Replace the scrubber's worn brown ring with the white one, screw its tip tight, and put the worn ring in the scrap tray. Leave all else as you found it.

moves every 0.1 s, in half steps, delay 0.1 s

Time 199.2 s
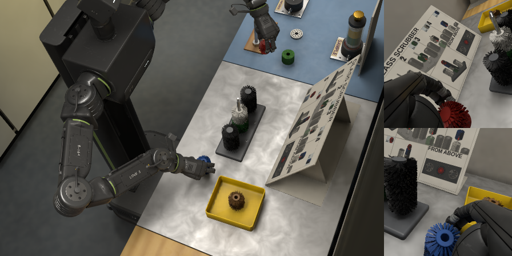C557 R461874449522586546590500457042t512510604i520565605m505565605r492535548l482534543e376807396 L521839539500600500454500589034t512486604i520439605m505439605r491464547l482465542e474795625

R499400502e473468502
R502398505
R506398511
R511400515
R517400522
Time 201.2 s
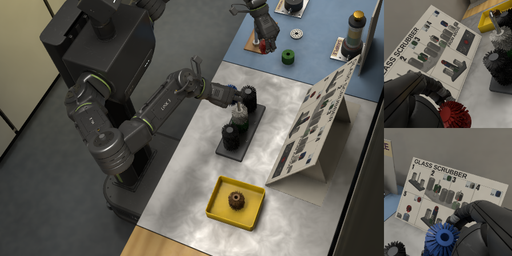C557 R490822481521587545591500458043t513510605i520565605m505565605r491536547l482535542e413775411 L521839539500600500454500589034t512486604i520439605m505439605r491464547l482465542e474795625

R516522520
R504526506
R500522500
hold
hold
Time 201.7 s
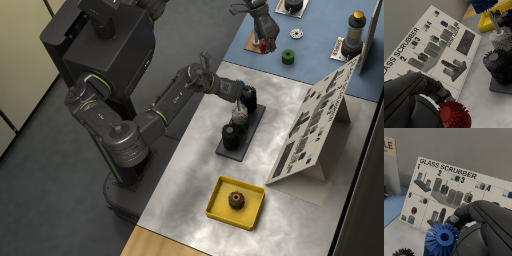C557 R495826487522586546591500458043t513510605i520565605m505565605r491536547l482535542e421776415 L521839539500600500454500589034t512486604i520439605m505439605r491464547l482465542e474795625

Rt501526494
hold
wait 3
R494498498
hold
hold
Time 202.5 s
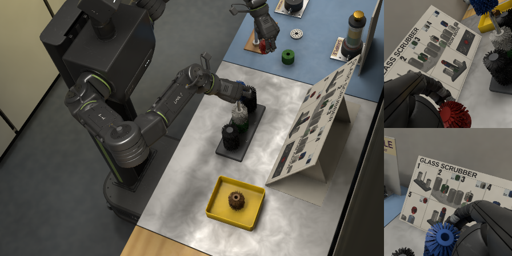C557 R495827487522586546591500458042t513510604i520565605m505565605r491536547l482535542e421777415 L521839539500600500454500589034t512486604i520439605m505439605r491464547l482465542e474795625

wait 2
R496500498
hold
R494504498
R493504497t500526495i500487498
R493506497
R493506497
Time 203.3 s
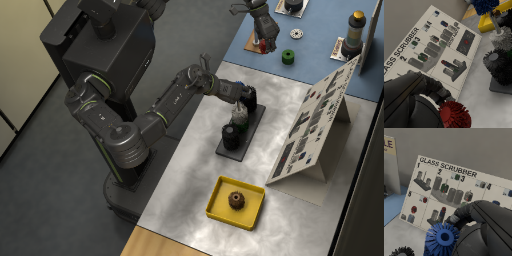C557 R494827487522586546591500458042t513510604i520565605m505565605r491536547l482535542e421777415 L521839539500600499454500589034t512486604i520439605m505439605r491464547l482465542e474795625

R494506498
R496506498
R496506498
R496506498t503526495i498488498
R496508498
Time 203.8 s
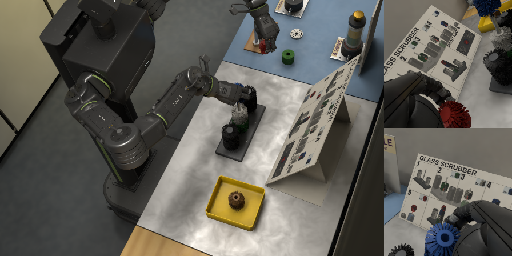C557 R494829486522586546591500458042t511510604i521565605m505565605r491536547l482535542e421778415 L521839539500600500454500589034t512486604i520439605m505439605r491464547l482465542e474795625

R498508499
R498508499
R498508499
R498508499t504526495
R498508499
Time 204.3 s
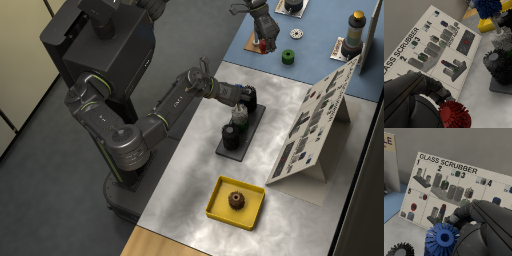C557 R494831486522586546591500458042t512510604i521565605m505565605r491536547l482535542e421779414 L521839539500600500454500589034t512486604i520439605m505439605r491464547l482465542e474795625

R496506498
R496506500
R496506498
R498508499
R498508499
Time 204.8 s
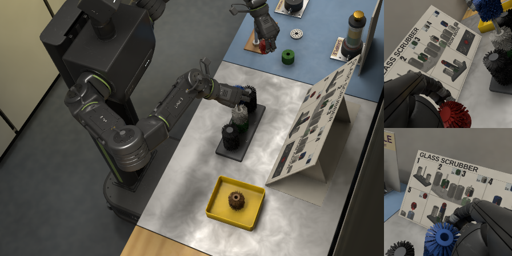C557 R494832486522586546591500458042t513510605i521565605m505565605r491536547l482535542e422780414 L521839539500600500454500589034t512486604i520439605m505439605r491464547l482465542e474795625

hold
R496506500 Lt501472492
hold
hold
hold
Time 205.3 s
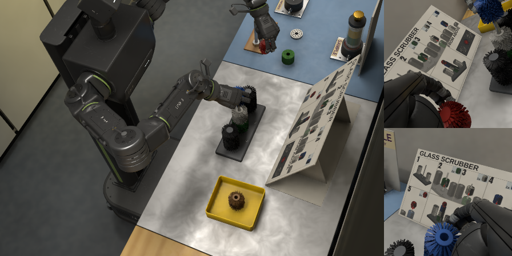C557 R494834486522586546591500458042t513510605i521565605m505565605r491536547l482535542e422781414 L521839539500600500454500589034t512486604i520439605m505439605r491464547l482465542e474795625

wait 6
R498500499
R496504498
R496508498
R496512498e504502502 Lt503472492
R496514500
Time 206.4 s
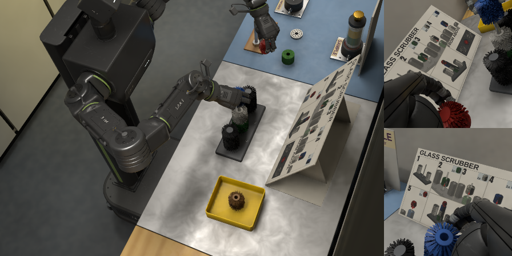C557 R494835486522586546591500458042t513510605i521565605m505565605r491536547l482535542e422782414 L521839539500600500454500589034t511486604i520439605m505439605r491464547l482465542e474795625

R496514500
R496514500
R496514500
R496514500
R496512500
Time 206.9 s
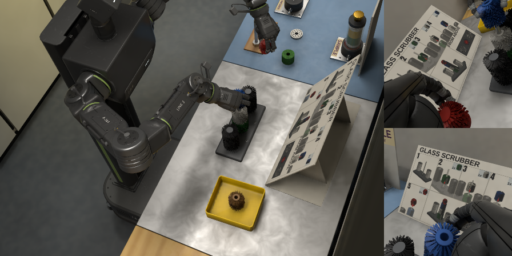C557 R494838486522586546591500457042t513510605i521565605m505565605r491536547l482535542e423783414 L521839539500600500454500589034t512486604i520439605m505439605r491464547l482465542e474795625

R496512500
R496512500
R497514501
R497514501
R497514501
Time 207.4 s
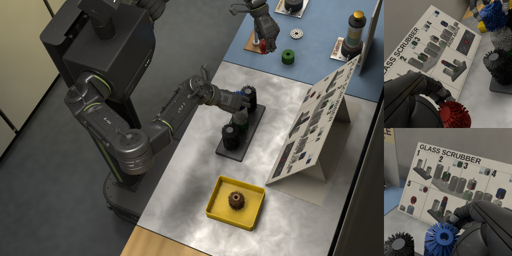C557 R494840486522586546591500458042t513510605i521565605m505565605r491536547l482535542e424785414 L521839539500600500454500589034t512486604i520439605m505439605r491464547l482465542e474795625

R497514501
R497514501
R497514501
R497512501
R496510500
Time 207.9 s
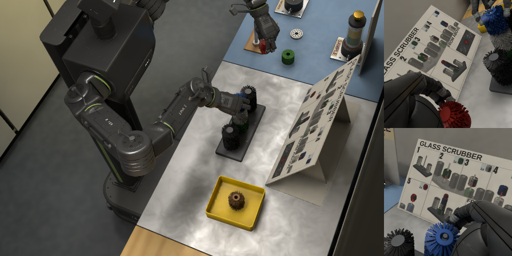C557 R494843486522586546591500458042t513510605i521565605m505565605r491536547l482535542e424787414 L521839539500600500454500589034t512486604i520439605m505439605r491464547l482465542e474795625

R496506498 Lt504472492i498513497
R496504498
R498504499
R497504501
R497504501
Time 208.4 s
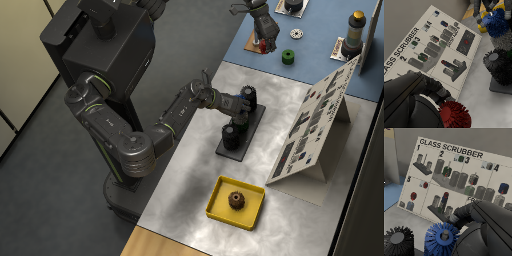C557 R494845486522586546591500458042t513510605i521565605m505565605r491536547l482535542e425788414 L521839539500600500454500589034t513486604i519439605m505439605r491464547l482465542e474795625

R497506501
hold
R496504500
hold
R498498499t501526494
R497498501
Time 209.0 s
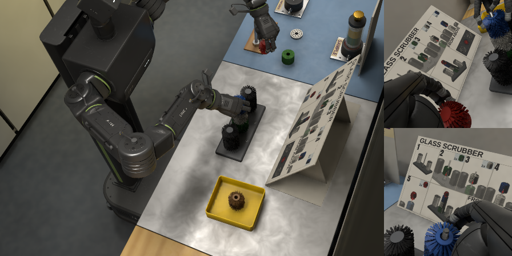C557 R494846486522586546591500458042t513510605i521565605m505565605r491536547l482535542e425789414 L521839539500600500454500589034t513486604i519439605m505439605r491464547l482465542e474794625

hold
Lt501472492
hold
hold
Rt501523496i498488498m500489498
Rt501511499i499495499m500495499
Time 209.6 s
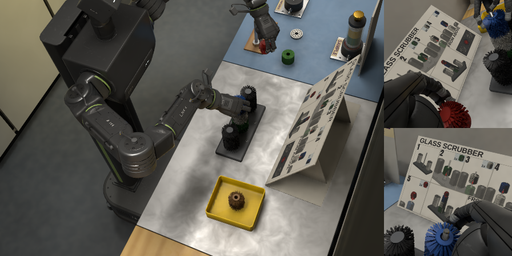C557 R494846487522586546591500458044t513509605i520566605m505567606r491536547l482535542e425789414 L521839539500600500454500589034t512486604i519439605m505439605r491464547l482465542e474795625

Rt500499500i501500500m500499500
Rt500499500i500501500m500501500
Rt500498500i500501500m500501500
Rt500498500i500502500m500502500
Rt500497500i500504500m500504500
Rt500493500i500509500m500510500r500499504l500499503
Rt500489500i499513500m500514500r500499503
Ri499511500m500511500r500498506l501498505
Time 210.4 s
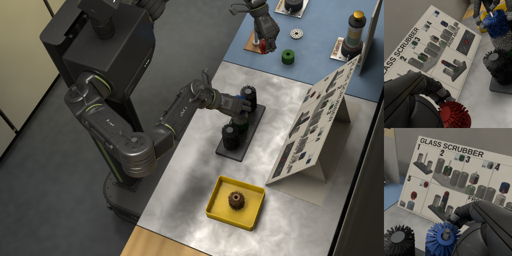C557 R494846487522586546591500458054t512505605i521571606m505572606r491536547l482535543e425789414 L521839539500600499454500589034t512486604i519439605m505439605r491464547l482465542e474795625

Rt500495500r500500503l500499502
Rr500501503
Rr500500502l500500501
Rr500500502
hold
Rr500500501l500500501
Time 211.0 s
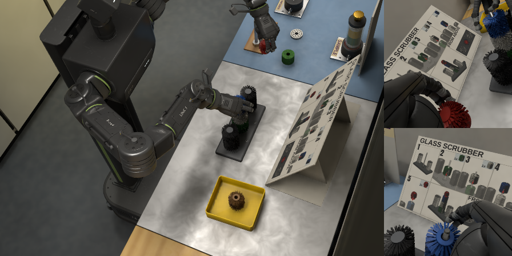C557 R494846487522586546591500458073t512496605i520582606m505583606r492535554l482533548e425789414 L521839539500600500454500589034t512486604i519439605m505439605r491464547l482465542e474794625

Rr500499501l500500501
Rl500500501
Rl501500501
R496496498l501500501
R496484498
R496470498l500500501
R496452498
R493440495
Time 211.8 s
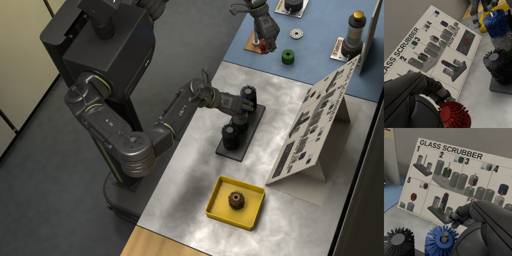C557 R494843487522586546591500457073t512496605i520582606m505583606r492534555l482533550e425788414 L521839539500600500454500589034t512486604i519439605m505439605r491464547l482465542e474794625

R487434484500496500500
R479438467501490498500e449464476
R466456442501484498500
R455476422500478500500
R447490410500474500500
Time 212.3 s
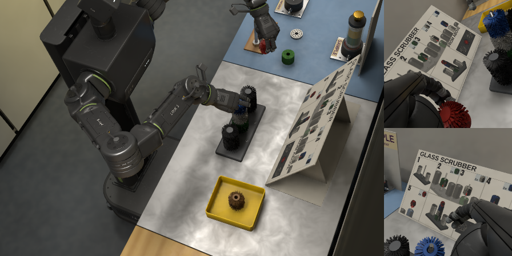C557 R490832481520586547593499462073t512496605i520582606m505583606r492534555l482533550e417781411 L521839540500600499454501589034t512486604i519439605m505439605r491464547l482465542e474794625

R444498407500472500500
R441500403500472500500
R441500403500472500500e383528459 L496498498500498500500
R441498403500472500500e385526469 L494494493500494500500
R441498403500472500500 L491492485500490500500
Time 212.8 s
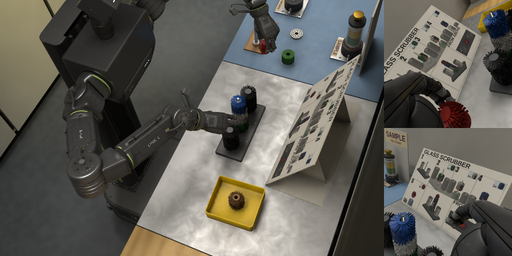C557 R478832462511586549598499480073t512496605i520582606m505583606r492534555l482533550e394786400 L521839539500600499453500588034t512486604i519439605m505439605r491464547l482465542e474794625

R443498404500472500500 L487488475501482498500
R445498405500472500500 L484486467501476498500t501472492
R445500403500470500500 L479482458500468500500
R446500408500472500500 L477478451500462500500
R451500416499474502500 L474476448500458500500
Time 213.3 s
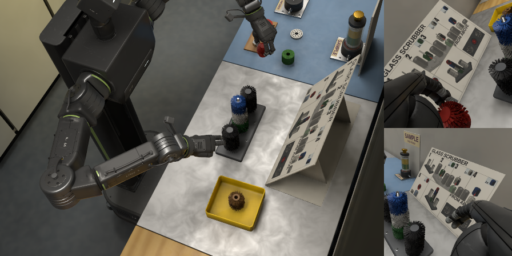C557 R467832443502586551600498499073t512496605i520582606m505583606r492534555l482533550e374794397 L518837533500600500441500581034t511486604i519439605m505439605r491464547l482465542e476792623

R456498429499478502500 L473474445500456500500
R465498444499482502500 L471474444498456499500e532446444
R473500460500486500500 L472472443498456499500e532440435
R484500476500492500500 L471474444498458499500e530438428
L471474444498458499500
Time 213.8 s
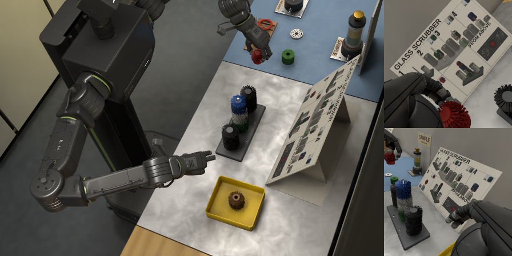C557 R459832431495586550599499512073t512496605i520582606m505583606r492534555l482533550e365798397 L513832524500600500421500562034t511486604i519439605m505439605r491464547l482465542e482782613

L471474444500456500500
L473474445500456500500
L471474444500456500500e511432403
R497498501 L471476444500458500500e500424398
L469480446500458500500e487418392
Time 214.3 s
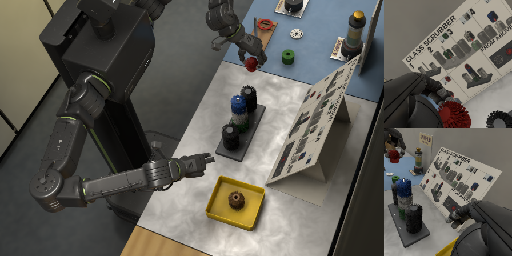C557 R459832430494586550599499514073t512496605i520582606m505583606r492534555l482533550e364799397 L507827511500600500406500533034t511486604i519439605m505439605r491464547l482465542e487770596

L469484444500456500500e481422390
L469490446500456500500e473428384
L469494444500456500500e467436384
L469496444499456497500e460444383
L468498443499456497500e455450381
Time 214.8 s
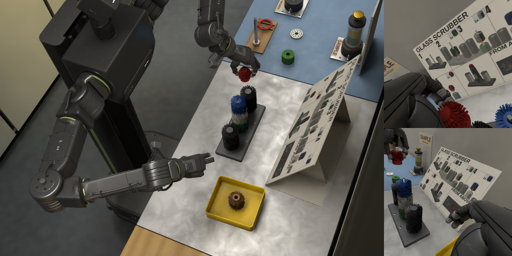C557 R458832430494586550599499514073t512496605i520582606m505583606r492534555l482533550e364799397 L501825500500600500400500503034t511485604i519439605m505439605r491464547l482465542e482755574

R498498504 L467500438498458499500e446456377
L469504439500460500500e451472384
L473508452500464500500t504472492
L481512468500472500500
L488518486
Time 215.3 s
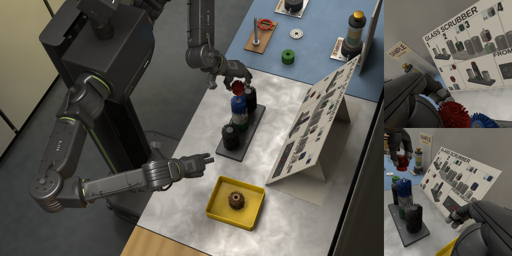C557 R458832429494586550599499514073t512496605i520582606m505583606r492534555l482533550e364799397 L495825488500600500403501475034t511486604i519439605m505439605r491464547l482465542e472747551

L493520497
L497514503498498499500
hold
hold
L497500501500500500500
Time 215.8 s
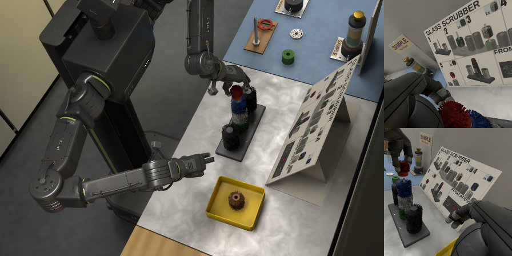C557 R458832430494586550599499514073t512496605i520582606m505583606r492534555l482533550e364799397 L494828487501600500405500470034t512486604i519439605m505439605r491464547l482465542e472748547

hold
hold
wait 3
R500498506 L501498507
hold
hold
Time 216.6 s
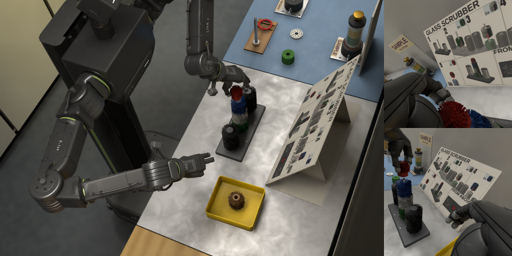C557 R458832430494586550599499513073t512496605i520582606m505583606r492534555l482533550e364799397 L493828486500600500405500470034t512486604i519439605m505439605r491464547l482465542e472748546

hold
L500500504
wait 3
L501502503
L504506502
L504508502
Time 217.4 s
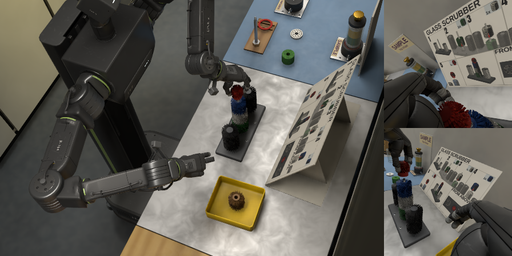C557 R459832430494586550599499514073t512496605i520582606m505583606r492534555l482533550e364799397 L494829487500600500405500470034t512486604i519439605m505439605r491464547l482465542e472748547

L501508503
L499508502
L498508504
L498506504
L498506504
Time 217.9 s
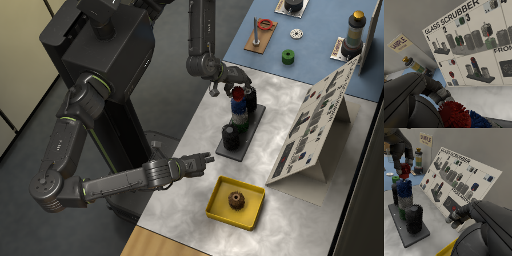C557 R459832430494586550599499514073t512496605i520582606m505583606r492534555l482533550e364799397 L495830487500600500405500470034t512486604i519439605m505439605r491464547l482465542e473749546

hold
L498504504
L498504504
L498506504t502472492
L498506504
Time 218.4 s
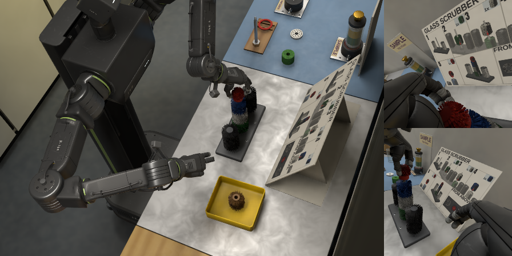C557 R459832430494586550599499514073t512496605i520582606m505583606r492534555l482533550e364799397 L495832487500600500405500470034t512486604i519439605m505439605r491464547l482465542e473750546

L499506502
hold
L499504502
hold
L498504504
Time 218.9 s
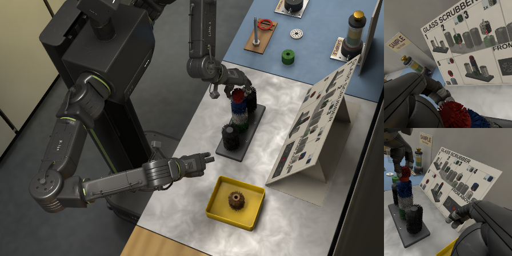C557 R459832430494586550599499514073t512496605i520582606m505583606r492534555l482533550e364799397 L495833487500600500405500470034t512486604i519439605m505439605r491464547l482465542e473750545

hold
L498504504
L499504502
R500500504 L501504503
R499498502 L499498502
R499498502
R499498502
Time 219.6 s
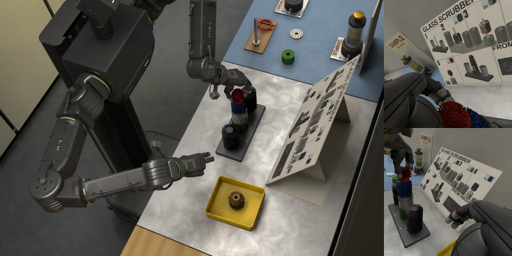C557 R458832430494586550599499514073t512496605i520582606m505583606r492534555l482533550e365799397 L494833487501600500405500470034t512486604i519439605m505439605r491464547l482465542e474750545

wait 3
L501500503500504500500
L501502503500510500500
L501502503500518500500
L501502503500526500500
L499502502500536500500
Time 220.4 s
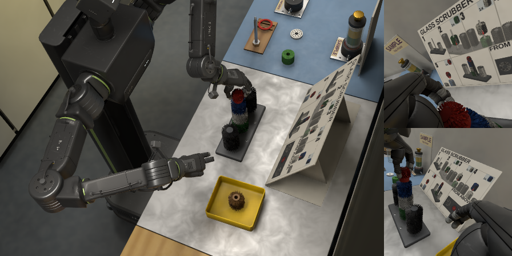C557 R458832430494586550599499514073t512496605i520582606m505583606r492534555l482533550e364799397 L494833487501600500403501476034t512486604i519439605m505439605r491464547l482465542e474750546

L499502502500544500500
L499502502500548500500
L500502500500550500500e532518548
L500502500500552500500
L500502500500552500500
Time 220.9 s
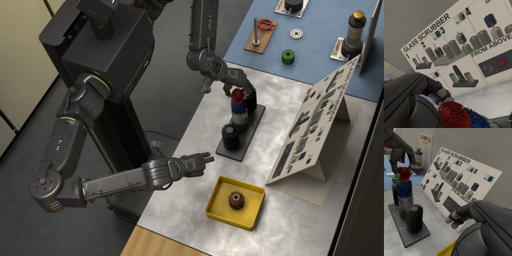C557 R458832430494586550599499514073t512496605i520582606m505583606r492534555l482533550e365799397 L494833487501600500400501506034t512486604i519439605m505439605r491464547l482465542e477751552

L500502500500554500500
L500502500497554501500
L500502500497554501500
L500502500497552501500
L500500500500552500500
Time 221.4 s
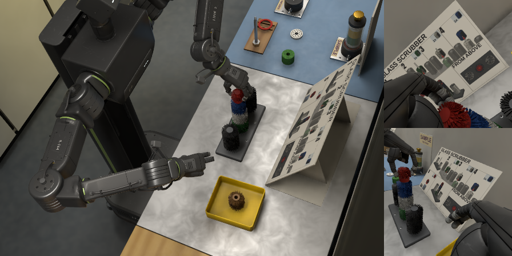C557 R458832430494586550599499514073t512496605i520582606m505583606r492534555l482533550e365799397 L494833486500600500409500541034t511486604i519439605m505439605r491464547l482465542e482754562

L500500500500552500500i500512498e513516542
L500500500500552500500
L500502500500554500500
L500502500500554500500
L499502502498554499500
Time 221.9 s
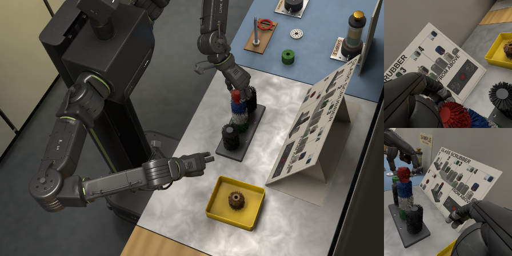C557 R458832430494586550599499514073t512496605i520582606m505583606r492534555l482533550e365799397 L494833486500600500429500570034t511486604i520440606m505440605r491464547l482465542e485758571

L499500502498552499500e510520533
L499500502498552499500
L500500500500552500500
L500500500500552500500
L500502500500552500500
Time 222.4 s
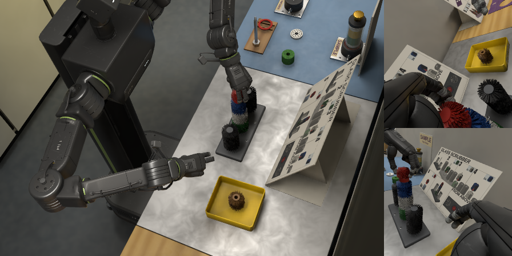C557 R458832430494586550599499513073t512496605i520582606m505583606r492534555l482533550e364799397 L494833486500600500458500591034t512486604i521440606m505440605r491464547l482465542e487762577

L500502500499552502500
L500502500499554502500
L500502500499554502500
L499502502498554499500
L499502502498552499500t502471492i498512497m500512496
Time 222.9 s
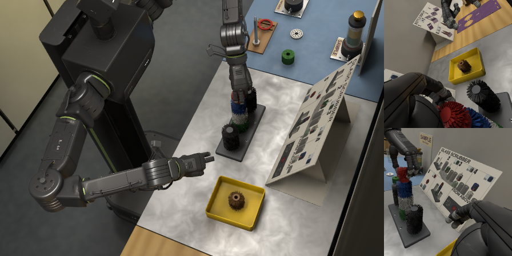C557 R458832430494586550599499513073t512496605i520582606m505583606r492534555l482533550e364799397 L494833486500600500493500600034t513486604i521440606m505440605r491464547l482465542e491770581

L497502501498552499500
L497502501500552500500e518544493
L497500501499554502500
L497500501499554502500
L497500501499554502500
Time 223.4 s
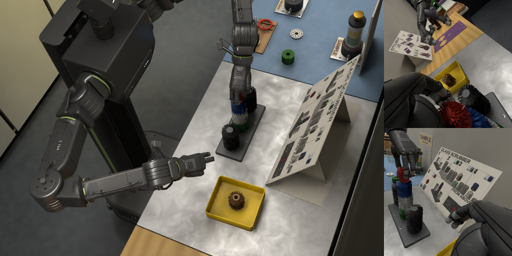C557 R459832430494586550599499513073t512496605i520582606m505583606r492534555l482533550e364799397 L494833486500600500528500596034t513486604i520439606m505440605r491464547l482465542e495780581

L499500502500552500500
L499500502500552500500
L499502502500552500500e511524468
L497502501500554500500
L499500502500552500500e507512462
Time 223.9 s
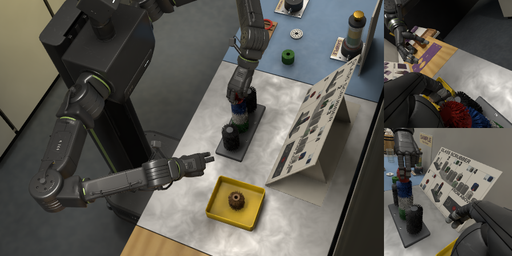C557 R458832430494586550599499513073t512496605i520582606m505583606r492534555l482533550e364799397 L494833486500600500560500580034t513486604i520439606m505440605r491464547l482465542e498787577

L497500501500548500500
L497500501500542500500e504506465
L497500501500536500500
L499500502500528500500
L499500502500518500500
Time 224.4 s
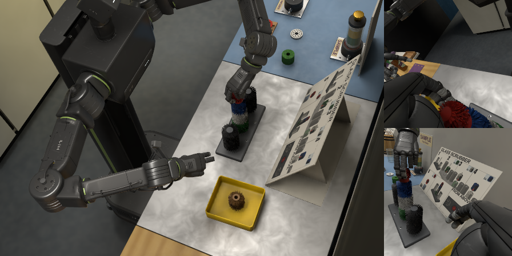C557 R459832430494586550599499514073t512496605i520582606m505583606r492534555l482533550e364799397 L494833486500600500581500559034t513486604i520439606m505439605r491464547l482465542e499789570

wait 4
Lt500485497i499507498m500506498
Lt500501500i500501500m500501500
Li500499500m500499500
Lt500501500i500498500m500499500
Lt500501500i500498500m500498500
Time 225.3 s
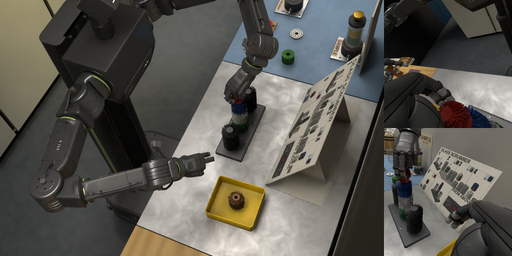C557 R458832430494586550599499514073t512496605i520582606m505583606r492534555l482533550e364799397 L494833486500600500584500554038t514488604i520438606m505438605r491464547l482465542e499789569

Lt500502500i500497500m500497500
Lt499507500i500492500m500492500r500501503l500501503
Lt499504500i500493500
Lr500502506l500502505
Lt500499500i500499500r500500503l500501502
Lt500499500r500500503
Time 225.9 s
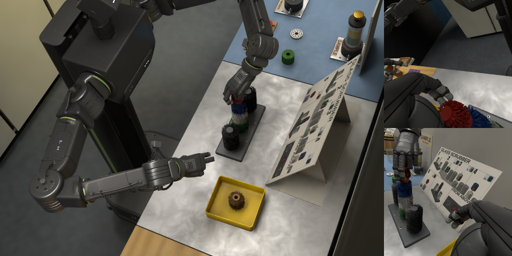C557 R458832430494586550599499514073t512496605i520582606m505583606r492534555l482533550e364799397 L494834486500600500584500554051t513493604i520429606m505430605r492465550l482466546e499789568

L501500503r500500502l501500501
L501500503500492500500
L501500503500480500500r500500502
L500498504500460500500l500500501e495488533
L500498504498442499500r500500501l500500501
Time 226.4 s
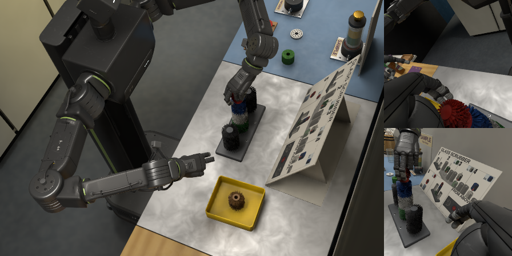C557 R459832430494586550599499514073t512496605i520582606m505583606r492534555l482533550e364799397 L495834486500600500581500559050t513492604i520429606m505430605r492465554l482467548e499789569

L498498506498420499500r500501501l500500501e485466557
L498498504498398499500l500500501
L498498504498382499500l500500501e467424553
L497498503497374501500
L497498503497374501500e441370501
